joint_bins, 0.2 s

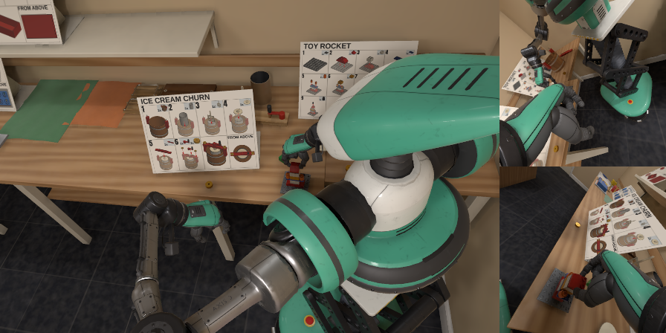R joints 43 49 -65 129 35 -65 36, 376 -47 115, 0 0 -100, 79 62 0, 14, tips 15 26 124, 15 66 125, 7 45 62, -10 43 56, -22 42 51. L joints 48 104 -54 124 131 -75 -92, 275 316 222, 0 0 -100, 26 97 0, 29, tips 15 -16 124, 15 -77 125, 6 -43 74, -10 -40 66, -22 -39 59. Torso joints 304. Base. Camera -188 397 1076, 54 -27 -79, -58 -81 -12

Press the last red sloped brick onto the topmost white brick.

128 126 127 127 127 128 128 1 128 128 128 128 128 128 128 128 128 128 128 128 128 128 128 128 128 128 128 128 128 128 79 128 128 128 128 128 128 128 128 128 128 128 128 128 128 128 128 128 128 128
